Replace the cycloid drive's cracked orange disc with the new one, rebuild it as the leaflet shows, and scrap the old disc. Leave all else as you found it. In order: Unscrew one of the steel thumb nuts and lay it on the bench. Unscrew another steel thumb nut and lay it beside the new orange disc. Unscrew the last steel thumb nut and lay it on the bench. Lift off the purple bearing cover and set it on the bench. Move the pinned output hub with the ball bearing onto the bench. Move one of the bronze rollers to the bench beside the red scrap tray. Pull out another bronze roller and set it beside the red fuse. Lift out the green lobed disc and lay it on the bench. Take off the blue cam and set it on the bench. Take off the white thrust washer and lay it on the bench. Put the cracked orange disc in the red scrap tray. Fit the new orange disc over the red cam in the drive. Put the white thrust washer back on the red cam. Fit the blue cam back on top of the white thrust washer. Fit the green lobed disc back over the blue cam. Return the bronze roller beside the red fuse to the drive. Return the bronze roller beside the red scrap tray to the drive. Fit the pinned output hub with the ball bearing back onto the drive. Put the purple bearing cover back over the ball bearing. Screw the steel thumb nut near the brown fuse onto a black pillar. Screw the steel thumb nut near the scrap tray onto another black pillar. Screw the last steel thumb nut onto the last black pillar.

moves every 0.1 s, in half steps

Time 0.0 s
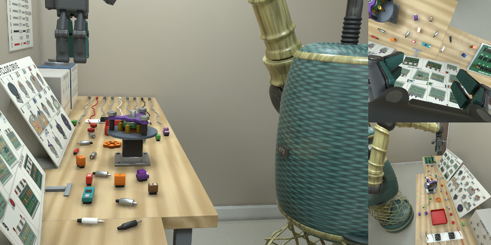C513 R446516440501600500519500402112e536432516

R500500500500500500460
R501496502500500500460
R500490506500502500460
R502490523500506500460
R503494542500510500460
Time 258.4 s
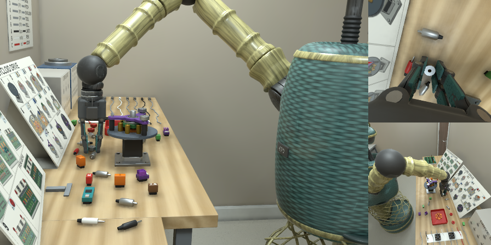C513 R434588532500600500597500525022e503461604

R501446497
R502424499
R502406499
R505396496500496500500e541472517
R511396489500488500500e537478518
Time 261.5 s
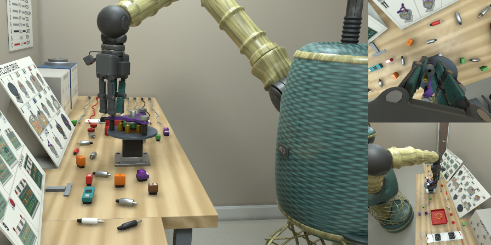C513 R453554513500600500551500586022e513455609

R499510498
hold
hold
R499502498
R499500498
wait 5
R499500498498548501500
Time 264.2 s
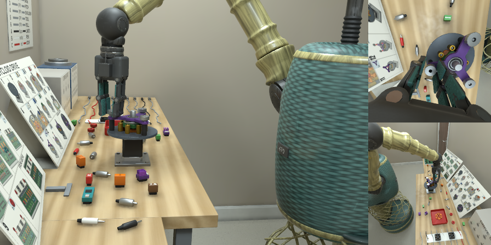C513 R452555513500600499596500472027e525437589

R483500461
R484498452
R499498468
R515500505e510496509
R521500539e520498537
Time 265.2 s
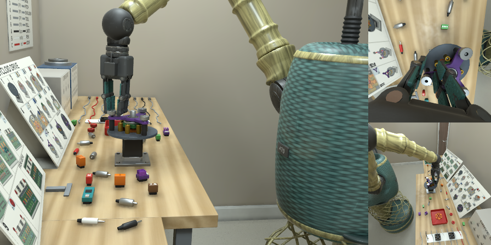C513 R454555520500600499596500473028e528437595

R480500463
R476500441
R473500433
R485500448
R501498470
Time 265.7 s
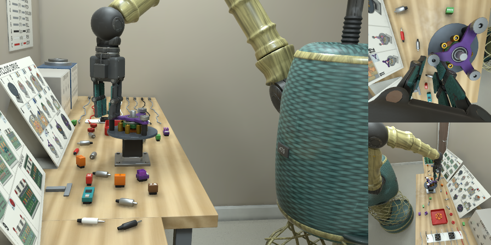C513 R450555507501600500596499473027e522437584

R514498503
R520498537e520498537
R522498558e525500555
R525498566e530500557
R515498550e521502544
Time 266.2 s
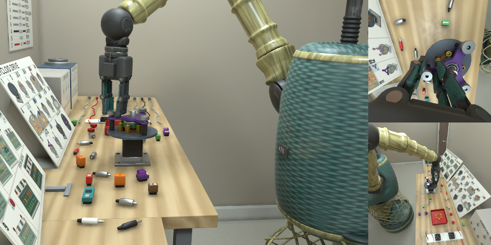C513 R454555518499600499596500473028e527437592

R499498526
R485500495
R480500463
R476500441
R473500433
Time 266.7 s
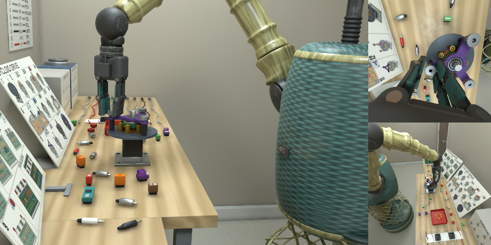C513 R452555512501600500596499473029e524437589

R484500446
R500500470
R514500503
R522498537
R522498558
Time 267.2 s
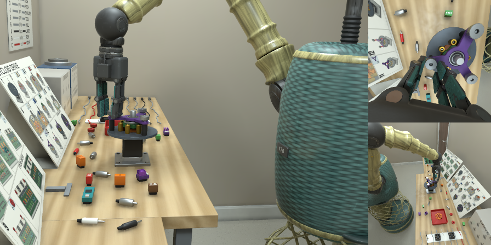C513 R452555512500600500596500473028e524436586

R526498565e529502560
R515498550
R497498527
R485498495
R479500461
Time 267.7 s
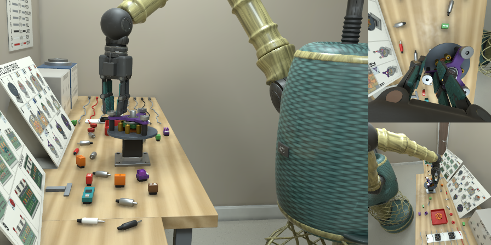C513 R454555519501600500596499473029e527437594

R476500441
R475500433
R484500446
R500500470
R514500503
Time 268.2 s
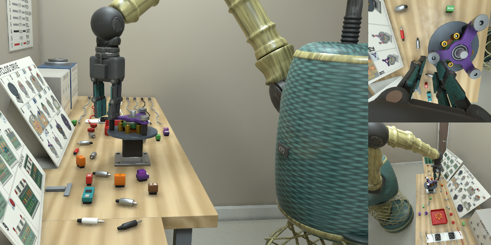C513 R451555507501600500596499473027e522437583

R522498537
R519498544e521502544
hold
R508498504
hold
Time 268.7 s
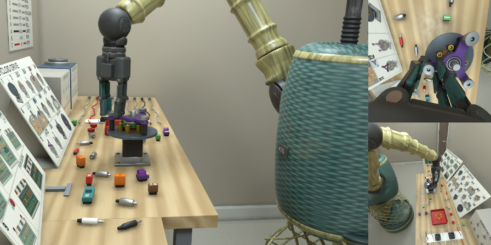C513 R453555513499600500596500473028e525437589

hold
R512498526
R516498548
R507498542
R493498515
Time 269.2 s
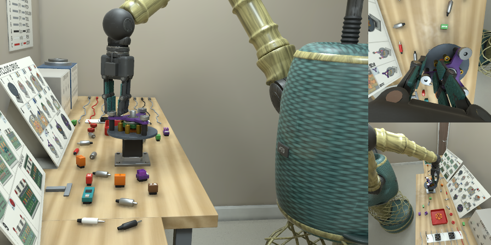C513 R455555520499600499596500473027e528437595

R480500475
R480500452
R487500460
R497500482
hold
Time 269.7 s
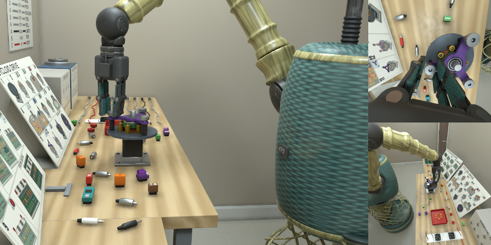C513 R452555514500600500596500473027e525437589

R502500499
hold
hold
R502500499500500500488
hold
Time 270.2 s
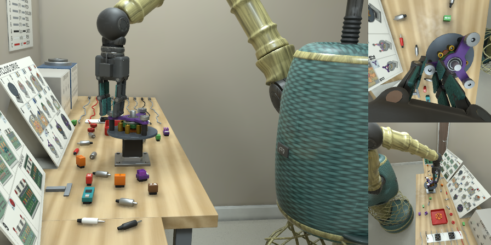C513 R453555513500600500596500473023e525437589

hold
hold
R500498500500502500500
R499498498500518500500
R499498498500538500490
R499500498501546502500e516480468
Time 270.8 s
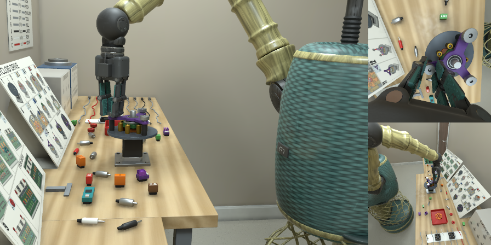C513 R453555513501600500592499460022e526435586

R500500500501544502500
R500500500500530500500
hold
hold
hold
hold
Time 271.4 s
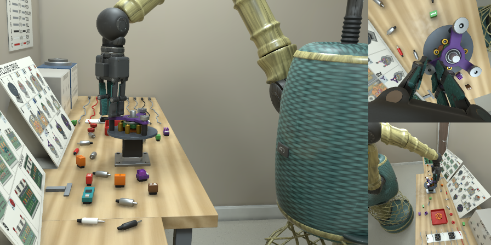C513 R452555513500600500582500443022e528433582

R500498500500502500514
hold
hold
hold
R499496498
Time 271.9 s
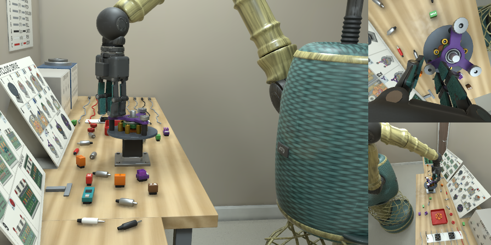C513 R452555514500600500581500442036e528433582

R499488498
R502480499
R502478499
R500484500
hold
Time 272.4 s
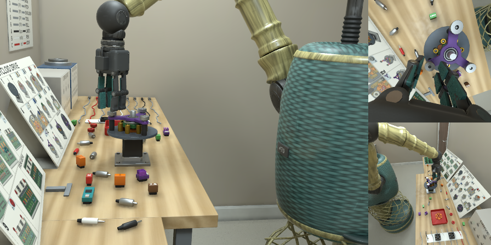C513 R452551513500600500581500442036e530432583

R500498500
hold
hold
R504494499501500502540
R509486496501500502540
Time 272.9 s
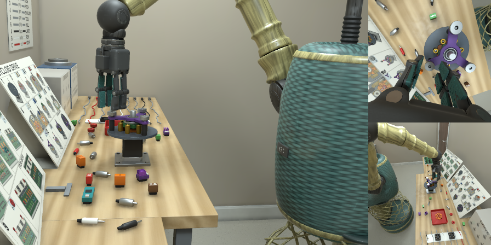C513 R453550513500600500581500442048e531431583

R528462494500500500540
R548438492500500500540
R575416489500500500532
R592406485e586474536
R604416482e561500571
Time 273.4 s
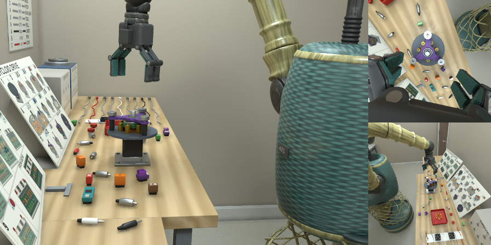C513 R471530510499600500581501442112e547425587

R603434485e524526598
R589460488e496536591
R572482488e484534570
R550494490e480526544
R526500495e483518528
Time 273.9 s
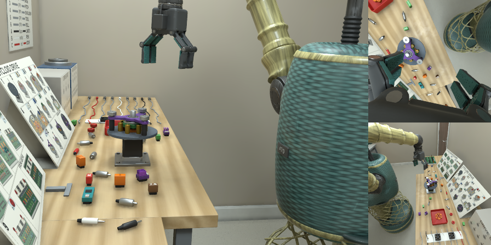C513 R490523507499600500582501442112e549432607

R510502498e480516520
R504502499499502498500e480516516
hold
hold
hold
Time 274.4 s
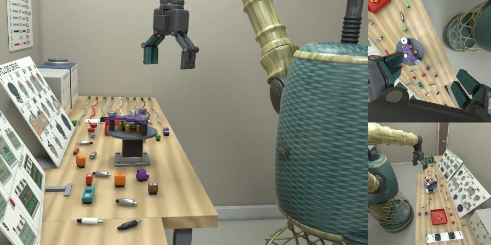C513 R491523507500600500581500441112e546435610

hold
hold
hold
hold
hold
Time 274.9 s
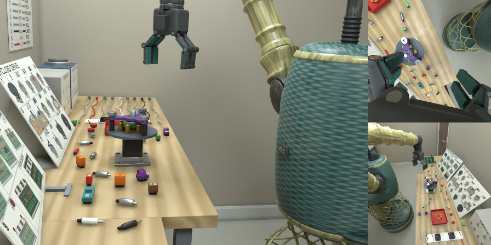C513 R491523507500600500581500441112e546435610

done
